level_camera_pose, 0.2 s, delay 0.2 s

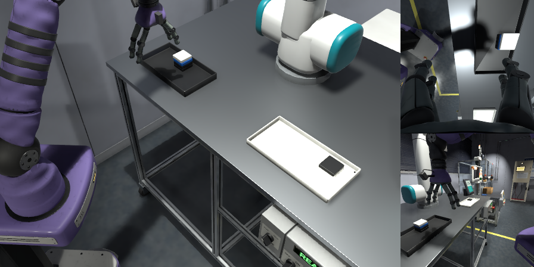R -165 696 1049, 0 100 0, 75 0 66, 126, tips 18 -74 146, 18 74 147, -18 74 147, -18 -74 147. Camera 860, -2 72 69, 100 3 0
R459674512500600500575500566126t500500500i500500500m500500500r500500500

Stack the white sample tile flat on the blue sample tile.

done
